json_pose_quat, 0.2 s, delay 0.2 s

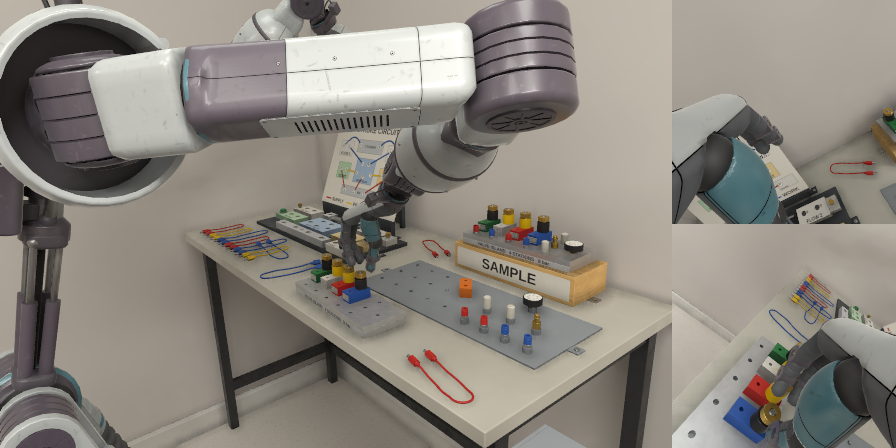R 552 -66 969, 1 7 -100, 0 100 7, 27, tips 21 34 154, 34 82 154, 10 82 154. L 752 159 1326, 0 0 -100, -100 0 0, 119, tips 22 14 152, 30 -130 154, 6 -130 154. Camera -126 -869 1372, 58 76 -29, 78 -62 -7
{"right": {"position": [0.552, -0.066, 0.969], "rotation": [0.006, -0.002, 0.999, 0.034], "gripper": 0.027, "thumb": [0.021, 0.034, 0.154], "index": [0.034, 0.082, 0.154], "middle": [0.010, 0.082, 0.154]}, "left": {"position": [0.752, 0.159, 1.326], "rotation": [0.001, -0.706, 0.709, -0.003], "gripper": 0.119, "thumb": [0.022, 0.014, 0.152], "index": [0.030, -0.130, 0.154], "middle": [0.006, -0.130, 0.154]}}

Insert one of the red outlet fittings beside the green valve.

{"right": {"position": [0.583, -0.132, 0.970], "rotation": [0.004, -0.264, 0.964, 0.030], "thumb": [0.021, 0.035, 0.154], "index": [0.034, 0.082, 0.155], "middle": [0.009, 0.082, 0.154]}, "left": {"position": [0.752, 0.159, 1.325]}}
